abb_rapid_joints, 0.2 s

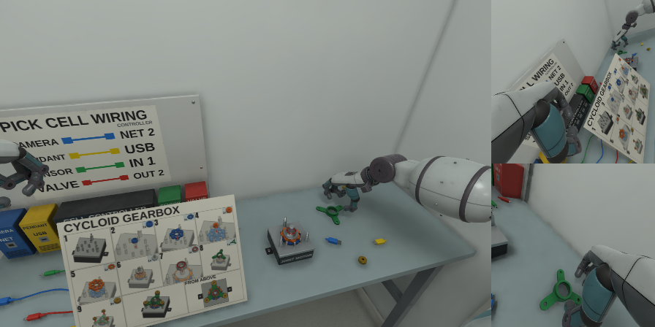R joints 17 77 -20 88 83 -39 -10, 601 -649 911, 0 1 -100, 99 16 0, 35, tips 23 20 140, 23 96 141, 9 55 92. L joints 109 63 -90 111 98 -59 -2, 643 217 1228, 0 0 -100, -65 76 0, 8, tips 24 -38 133, 26 -79 136, 9 -54 93. Torso joints 553. Base. Camera 129 -37 1552, 75 -35 -55, -42 -91 0
T_ROB_R: MoveAbsJ [16.6,76.9,-20.4,88.1,83.4,-39.2,-9.7], vmax, fine, tool0;
T_ROB_R: g_MoveTo 34.9;
T_ROB_R: Set_thumb [23.0,20.2,139.6];
T_ROB_R: Set_index [23.0,96.1,141.4];
T_ROB_R: Set_middle [8.7,54.7,92.4];
T_ROB_L: MoveAbsJ [108.9,63.0,-90.0,110.6,97.5,-58.7,-1.9], vmax, fine, tool0;
T_ROB_L: g_MoveTo 8.2;
T_ROB_L: Set_thumb [23.8,-37.7,132.9];
T_ROB_L: Set_index [26.1,-78.7,135.8];
T_ROB_L: Set_middle [8.5,-54.0,92.6];
Set_torso [553.0];
Set_base [0.0,0.0,0.0];

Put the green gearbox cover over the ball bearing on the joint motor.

T_ROB_R: MoveAbsJ [17.6,74.5,-21.5,87.3,80.7,-39.3,-9.7], vmax, fine, tool0;
T_ROB_R: Set_thumb [22.8,20.0,139.4];
T_ROB_R: Set_index [23.3,96.0,140.5];
T_ROB_R: Set_middle [8.7,54.7,91.8];
T_ROB_L: MoveAbsJ [109.0,63.0,-90.0,110.7,97.5,-58.7,-1.9], vmax, fine, tool0;
T_ROB_L: Set_thumb [23.8,-37.9,132.8];
T_ROB_L: Set_index [26.1,-78.3,135.7];
T_ROB_L: Set_middle [8.5,-54.6,92.3];
Set_base [0.0,-0.1,0.0];
